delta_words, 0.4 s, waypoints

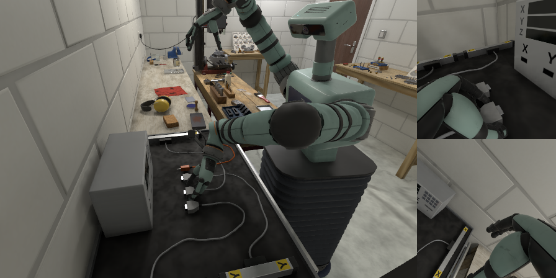R -12 103 752, 0 100 0, -100 0 -9, 81, tips 13 -10 103, 18 89 104, 3 89 105. L -53 457 464, -59 80 -13, -22 0 98, 25, tips 14 -13 105, 13 -66 105, 6 -37 62. Base. Camera 468, 0 51 86, 100 -1 0

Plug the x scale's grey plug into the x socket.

R left 1 tipaway 0 L down 1 tipaway 0 close 7t499495500i500505500m500500500
